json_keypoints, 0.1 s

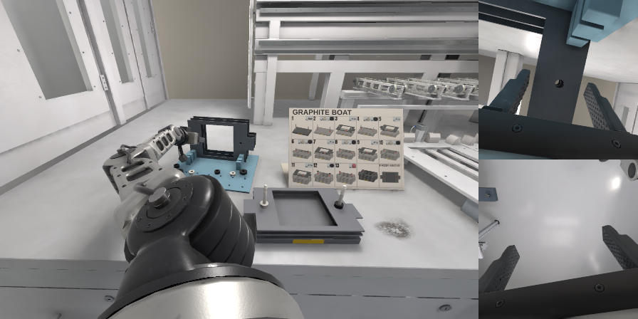R 160 -554 1023, 0 0 -100, 0 100 0, 110. L 48 936 928, 38 82 -43, -91 42 0, 72. Base. Head 77 28. Camera 61 89 1260, 20 86 -47, 97 -23 0
{"right": {"points": [160.3, -553.9, 1143.2, 160.3, -618.8, 1023.2, 160.2, -488.8, 1023.3]}, "left": {"points": [2.7, 837.8, 980.3, 6.5, 955.4, 928.5, 90.0, 916.5, 928.2]}, "base": [0.0, 0.0, 0.000], "head": [1.340, 0.486]}

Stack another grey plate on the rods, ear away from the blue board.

{"right": {"points": [160.1, -554.0, 1143.2, 160.1, -619.0, 1023.2, 160.1, -489.0, 1023.2]}, "left": {"points": [6.4, 843.8, 978.8, 9.8, 961.4, 927.0, 93.4, 922.7, 926.6]}, "base": [-0.1, 0.0, 0.000], "head": [1.338, 0.486]}
